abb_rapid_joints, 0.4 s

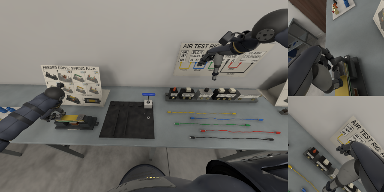R joints 3 111 11 117 95 -60 34, 468 -381 357, 0 0 -100, 100 0 0, 96, tips 15 -12 123, 21 106 124, 4 106 125, -13 107 122, -28 104 102. L joints 50 56 -57 92 37 -109 119, 518 454 88, 1 0 -100, 8 -100 0, 7, tips 18 -31 107, 18 -63 108, 7 -43 74, -10 -40 66, -21 -39 59. Torso joints 767. Base. Camera 128 -14 621, 65 -12 -75, -18 -98 0
T_ROB_R: MoveAbsJ [2.5,111.3,10.8,117.4,95.1,-59.9,34.4], vmax, fine, tool0;
T_ROB_R: g_MoveTo 96.0;
T_ROB_R: Set_thumb [15.0,-12.1,123.1];
T_ROB_R: Set_index [21.1,105.7,124.2];
T_ROB_R: Set_middle [4.0,106.3,125.3];
T_ROB_R: Set_ring [-12.5,106.7,121.6];
T_ROB_R: Set_little [-28.1,104.4,102.2];
T_ROB_L: MoveAbsJ [50.3,55.8,-56.8,92.3,37.0,-109.0,119.4], vmax, fine, tool0;
T_ROB_L: g_MoveTo 7.4;
T_ROB_L: Set_thumb [17.8,-30.7,106.5];
T_ROB_L: Set_index [17.9,-62.8,108.3];
T_ROB_L: Set_middle [6.6,-43.3,74.4];
T_ROB_L: Set_ring [-9.9,-40.1,65.9];
T_ROB_L: Set_little [-21.2,-38.9,59.4];
Set_torso [767.3];
Set_base [0.0,0.0,0.0];

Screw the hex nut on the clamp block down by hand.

T_ROB_R: MoveAbsJ [2.4,111.3,10.9,117.3,95.1,-59.8,34.3], vmax, fine, tool0;
T_ROB_R: Set_thumb [14.9,-12.0,123.1];
T_ROB_L: MoveAbsJ [50.9,53.6,-56.0,89.2,37.4,-112.5,122.8], vmax, fine, tool0;
T_ROB_L: g_MoveTo 4.8;
T_ROB_L: Set_thumb [17.8,-32.5,105.3];
T_ROB_L: Set_index [18.3,-57.7,106.3];
T_ROB_L: Set_middle [6.6,-43.3,72.4];
T_ROB_L: Set_ring [-9.9,-40.0,64.5];
T_ROB_L: Set_little [-21.0,-38.9,58.4];
